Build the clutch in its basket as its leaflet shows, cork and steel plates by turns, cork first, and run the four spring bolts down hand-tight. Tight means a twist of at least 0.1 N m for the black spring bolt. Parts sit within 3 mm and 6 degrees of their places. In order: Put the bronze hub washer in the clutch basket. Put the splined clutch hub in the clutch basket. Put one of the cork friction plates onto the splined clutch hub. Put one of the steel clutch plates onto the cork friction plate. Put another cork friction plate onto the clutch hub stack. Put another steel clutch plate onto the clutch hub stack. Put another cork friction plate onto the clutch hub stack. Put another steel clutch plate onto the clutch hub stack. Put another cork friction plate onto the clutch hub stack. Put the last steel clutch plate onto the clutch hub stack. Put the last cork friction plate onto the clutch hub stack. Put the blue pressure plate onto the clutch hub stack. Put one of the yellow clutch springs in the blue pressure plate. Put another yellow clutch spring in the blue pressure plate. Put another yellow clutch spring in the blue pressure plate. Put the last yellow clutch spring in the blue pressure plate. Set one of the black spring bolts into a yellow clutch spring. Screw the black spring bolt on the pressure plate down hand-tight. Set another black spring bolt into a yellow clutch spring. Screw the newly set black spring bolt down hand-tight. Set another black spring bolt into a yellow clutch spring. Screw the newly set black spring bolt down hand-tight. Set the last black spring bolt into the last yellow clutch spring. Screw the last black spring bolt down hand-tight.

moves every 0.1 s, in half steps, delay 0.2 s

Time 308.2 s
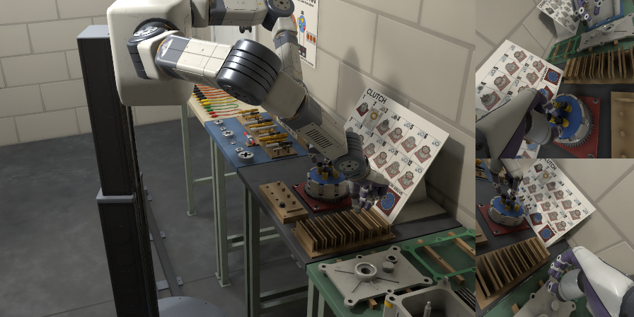C528 R576684527500600500572500569010t515534624i523559625m506559626r490540566l479539559e506581482 L561695609499600501412499547008t515470624i516437626m507455563r490457556l478458551e532600689

L500500500502396501500i499499500m500500502r500501504l500501503e510550443
L498500499503380499500t500501501m499500502r500500504
L499500497503376499500m499500502r500500502l500500502e508558416
L499502497503378499500r500500502
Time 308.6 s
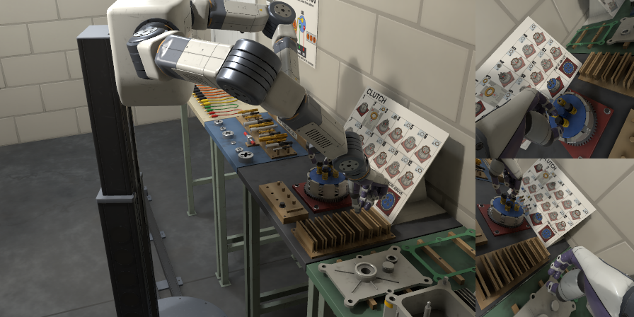C528 R576684528500600500572500569010t515534624i523559625m506559626r490540566l479539559e506581482 L561695609498600500401498511010t515471624i516435626m507456569r490459562l478460556e532605685

L500500500503378499500m500500502r500500502e498554413
L499500502503378499500m500500502r500500502l501500502
L500498500503376499500t500494500i500505500m500500503r500501502
L500500500503378499500e485544428
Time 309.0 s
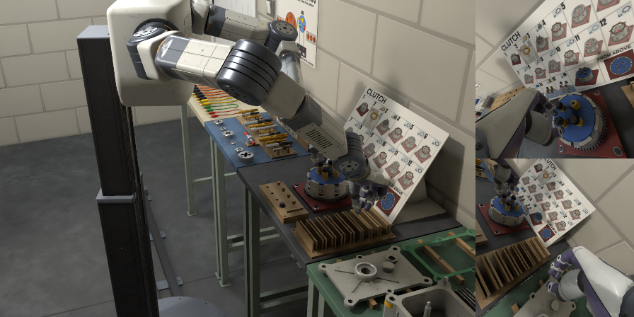C528 R576685527500600500572500569010t515534624i523559625m506559626r490540566l479539559e506581482 L561695609499600499432498427011t515472625i515434626m506456571r490459564l478460558e533617669

L498502499503404502500t500494500i500506500m500500502
L498500499502446501500t500498499i500502499
L498500499t500493498i501507498m500500499r500500499
Lt501486495i502513495m500500497r500500497l500500498
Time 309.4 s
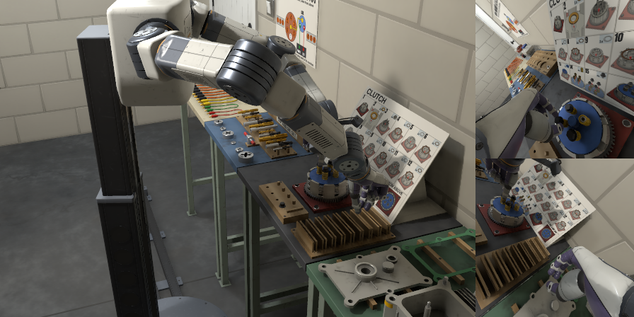C528 R576685527500600500572500569010t515534624i523559625m506559626r490540566l479539559e506581482 L561695609499600500499500400003t515466625i515440626m506456574r490460566l479461559e530625656

L500500500500526500500t502480493i504520493
L500500500500570500500m500500497r500500497l501500497
L501498498498606499500i503518493m500500497r500500497e517460557
L503500499498620499500m500500497l501499498
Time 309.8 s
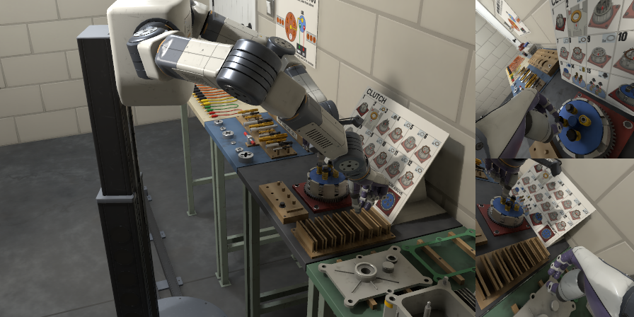C528 R576684527500600500572500569010t515534624i523559625m506559626r490540566l479539559e506581482 L561695609499600500491500400000t515464624i517442625m506456572r490460564l478460558e530626655

L502500501499622502500m500500497r500500497l500500498e514446574
L500500500499622502500
L501500498497622501500t504481493m500500497r500499497l500500498e502442583
L499500497497622501500
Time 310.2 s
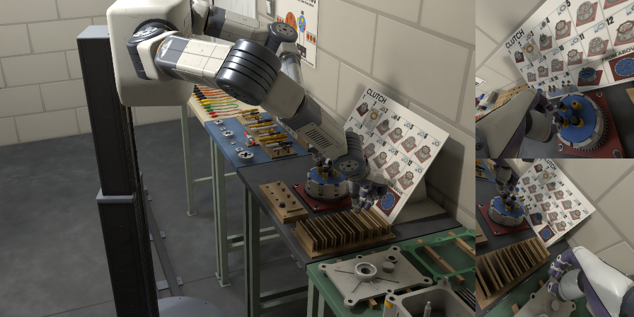C528 R575684527500600500572500569010t515534624i523559625m506559626r490540566l479539559e506581482 L561695609499600501422499438000t514464624i518442625m506456568r490460560l479460555e533618668

L498500499497622501500t505481493m500500497r500499498l500499498e492438579
L498500499497622501500
L498498499497598501500t505481493m500499498r500499498l500499498e492446549
L499498497497554501500
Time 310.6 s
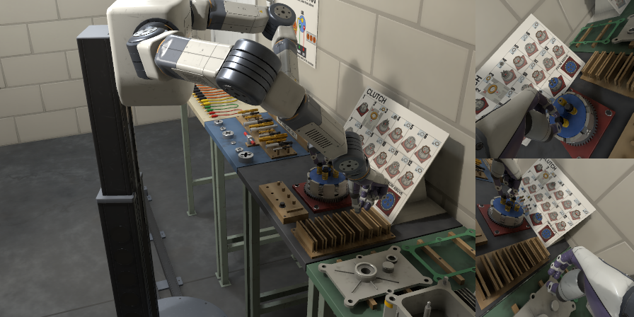C528 R576684528500600500572500569010t515534624i523559625m506559626r490540566l479539559e506581482 L561695609499600501401499516000t515464624i518442625m506456565r490459558l478460553e533606683

Lt502490497i500509497r500499500
Lt499500500i500501500m500501501r500501501l500501501
L498498496500496500500t499502500i500498500
L498500499t500504500i501496500
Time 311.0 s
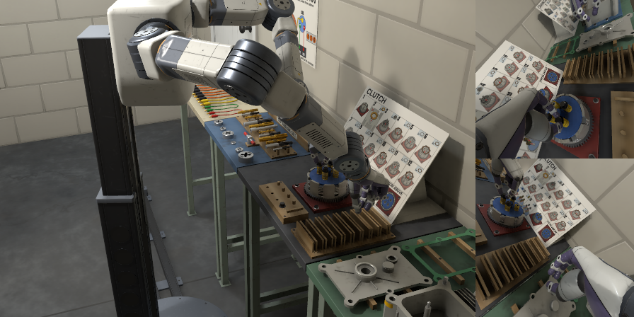C528 R576685527500600500572500569010t515534624i523559625m506559626r490540566l479539559e506581482 L561695609499600501413499549001t515464624i517441625m506455563r490458557l478459551e532599689

L500500500500474500500t501507500i500494500m500500502r500500502l501500502
L502502501500430500500i499494500m500500506r500500502l501502503e504538474
L500502500500394500500t500504500i498497500m500500506r500499504l501501505
L499500497503380499500t500501500m500500506r500500504e511558427
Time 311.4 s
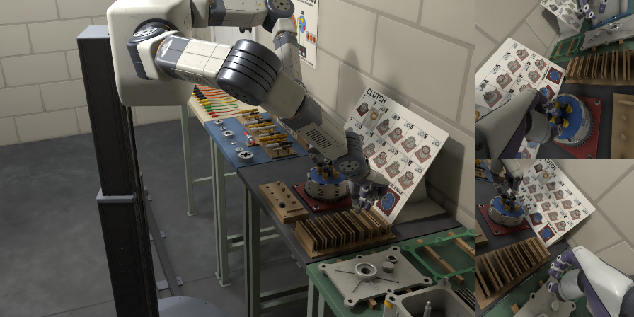C528 R576684527500600500572500569010t515534624i523559625m506559626r490540566l479539559e506581482 L561695609499600501407499538009t515470624i517436626m506456565r490459559l478460553e532601689

L501500498503378499500m500500502
L501500498503378499500i499501500m500500502r500500502l500500502e504554411
L500502500503376499500m500500502r500500502
L500500500503376499500r500500502l500500502e493548419
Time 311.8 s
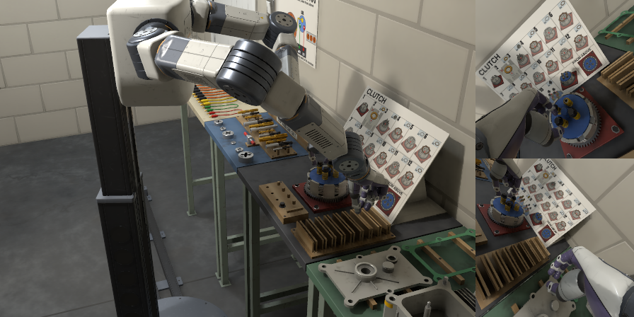C528 R576685527500600500572500569010t515534624i523559625m506559626r490540566l479539559e506581482 L561695609499600499408499461012t515472624i516434626m506456572r490459563l479461558e533612677

L497500501502378501500t500495500i500506500m500500502r500501502
L500498500502378501500
L497500501503402502500t500495500i501506500
L499502502504446500500t500495500i501505500
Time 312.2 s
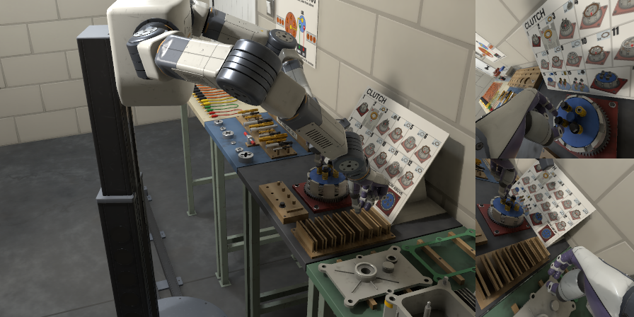C528 R576684527500600500572500569010t515534624i523559625m506559626r490540566l479539559e506581482 L561695609499600499468499405008t515470625i515437626m506457574r490460565l478461560e532622662

L500502500503482499500t500499499i500503499
Lt500493498i501509497m500500499r500500499l500500499
L500500500498526499500t501486495i502515494m500500497r500500497l501500497e506488513
L500500500497570501500t502482493i503519492
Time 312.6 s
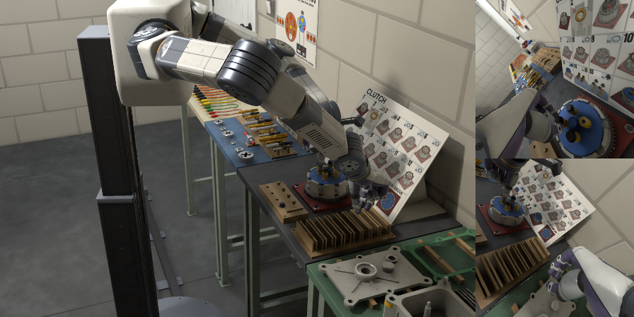C528 R576684527500600500572500569010t515534624i523559625m506559626r490540566l479539559e506581482 L561695609499600501502501400003t515466624i516441626m506457574r490460566l478461560e529627655

L500500500497606501500m500500497r500500497l501499497e517460557
L500498500500620500500t502482493i504519492m500500497r500500497l501499497
L500498500500622500500t502483494m500500497e513448575
L501498498499622502500m500500497r500500497l500500498
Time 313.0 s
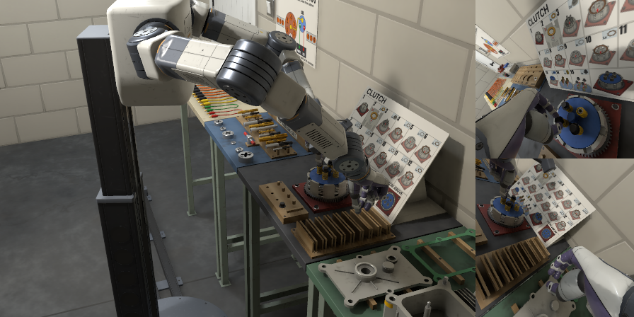C528 R576684527500600500572500569010t515534624i523559625m506559626r490540566l479539559e506581482 L561695609499600500454499411000t515464623i516442625m506456571r490460562l479460556e531623661

L501500498497622501500m500500497r500500497l500500498e503442585
L499500497497622501500
L499498497497620501500t505482494m500500497r500499498l500499498e492438579
L499498497497622501500
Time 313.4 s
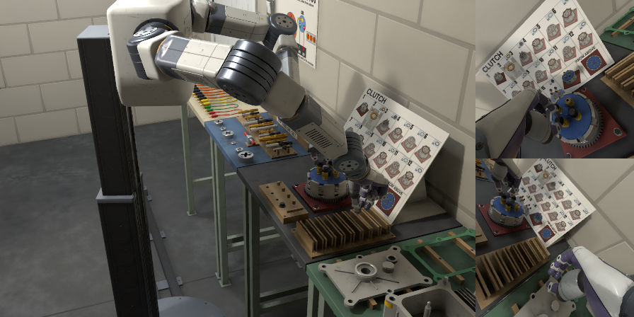C528 R576684528500600500572500569010t515534624i523559625m506559626r490540566l479539559e506581482 L561695609499600501403499475000t513464623i520443625m507456567r491460559l479460553e533613676

L497498498497598501500t507482494m500500497e492446549
L497498498497554501500t507482493m500499498r499499499l500499499
Lt503491497i498510496m500500499r500499500
L498498496499500502500t499500500i500501500m500500501r500501500l500501500
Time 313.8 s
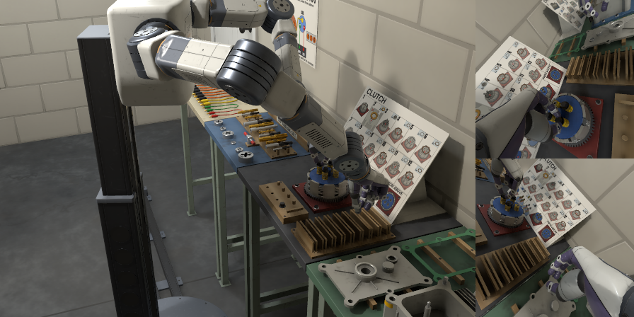C528 R576684528500600500572500569010t515534624i523559625m506559626r490540566l479539559e506581482 L561695609499600501411499546000t514464624i520443625m507456564r491459557l479459552e532602689

Lt499502500i501498500r500501501l500501501
Lt500504500i502497500
Lt501506500i499495500m500500503r500500502l500500502
L502502501500498500500t502505500i497494500m500500506l501502503
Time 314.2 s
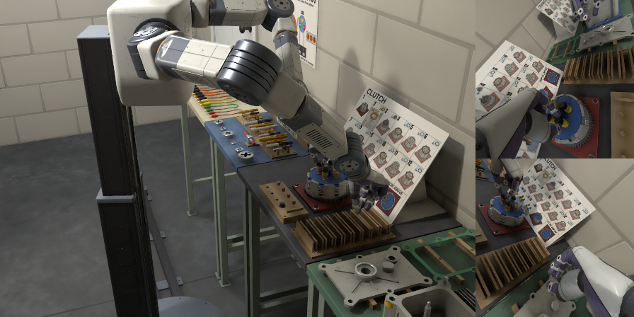C528 R576684527500600500572500569010t515534624i523559625m506559626r490540566l479539559e506581482 L561695609499600501412499548003t512466624i520441626m507456564r490460557l478460552e532600690

Li497496500m500500506r500499505l501501505
L500500500500492500500i497498500m500500506r500500504
L500500500500460500500i498499500m500500504r500501503l500500503
L498500499500426500500i498500500r500501503l500500502e505542468
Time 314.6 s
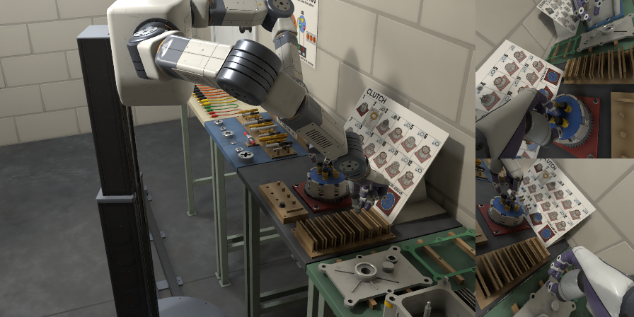C528 R576685527500600500572500569010t515534624i523559625m506559626r490540566l479539559e506581482 L561695609499600501412499547011t514471624i518435625m507456570r490459561l479461556e532600690

L498500499502404501500m500500502l500500502
L501500498503398499500i499500500e510548432
L501500498503396499500r500499501
L501500498503396499500e505546426
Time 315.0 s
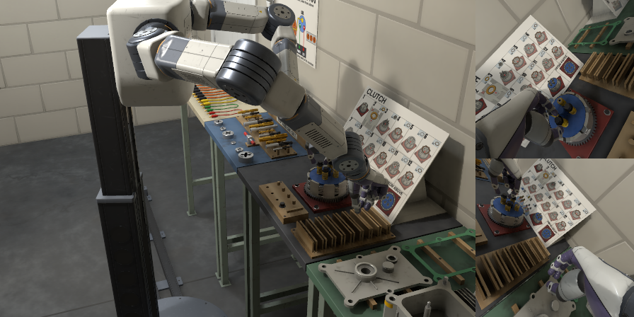C528 R575684527500600500572500569010t515534624i523559625m506559626r490540566l479539559e506581482 L561695609498600500400498499011t515472624i515435625m507456574r491460565l479461559e532607685

L498500499503398499500
L500500500503398499500t500497501i500505500
L498500499503398499500e492542432
L500502500502402501500t500496500i500506500
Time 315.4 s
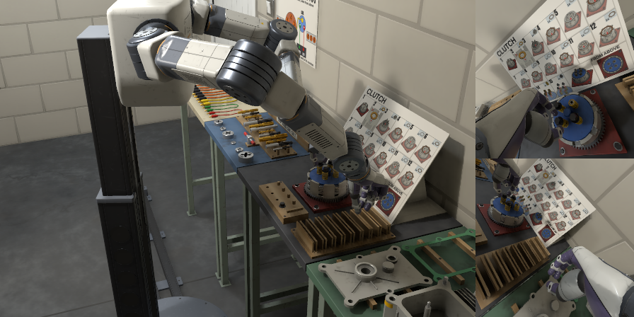C528 R576685527500600500572500569010t515534624i523559625m506559626r490540566l479539559e506581482 L561695609499600500424499435011t515472624i515435625m507456574r491460565l479461559e533616671

L498500499502436501500t501495500i501505500
L500502500502470501500t500495500
L500500500t501496499i501505498m500500499
L500500500500506500500t501491496i502512495m500500497r499500498l500500498
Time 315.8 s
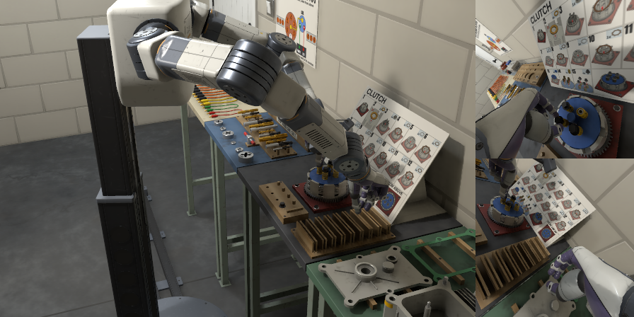C528 R576685527500600500572500569010t515534624i523559625m506559626r490540566l479539559e506581482 L561695609499600500469499405004t515467624i516440626m507456574r491460565l479461559e531624660

L498500499500540500500t502484494i503517493r500500497
L501500498498578499500t502483493i503518493m500500497l501500497e511466544
L500498500498600499500m500500497r500500497
L500498500497604501500t502483494i503518493m500500497r500500497l501499498
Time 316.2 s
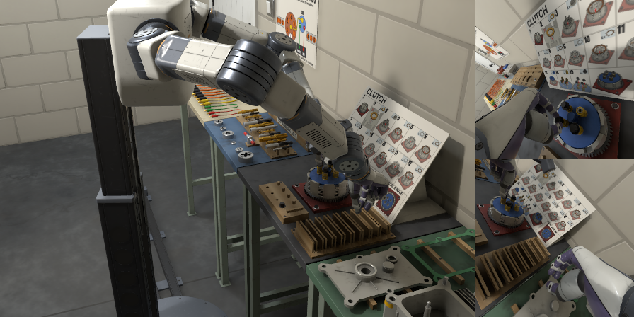C528 R576685527500600500572500569010t515534624i523559625m506559626r490540566l479539559e506581482 L561695609499600500455500411001t516464624i516442625m507456572r490460563l479461558e531624661

L500498500499602502500m500500497l500500498e506452569
L501498498499604502500m500500497r500500497l500500498
L499498497498602499500e498448571
L499498497497604501500m500500497r500499497l500499498
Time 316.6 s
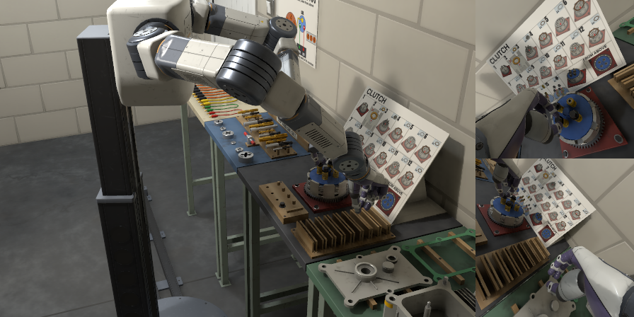C528 R576684528500600500572500569010t515534624i523559625m506559626r490540566l479539559e506581482 L561695609498600501408499461000t515464624i517442625m507456568r490460560l479460555e533615674

L498498499497604501500e491448562
L498498499497598501500m500500497l500499498
L498498499497564501500m500499498r499499499l500499498
Lt502487496i501514495
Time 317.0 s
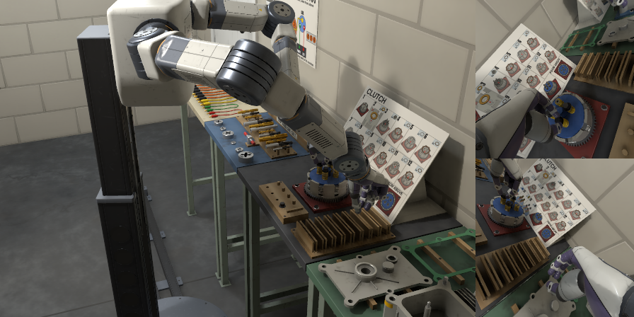C528 R576684527500600500572500569010t515534624i523559625m506559626r490540566l479539559e506581482 L561695609499600501405498530000t515464624i518442625m507456565r491459557l479459553e532605686

Lt501496499i500505499m500500501r500499500l500500501
L499498497500498500500t500501500i500499500r501501501
Lt500503500i500497500
L498500499500490500500t500505500i500495500
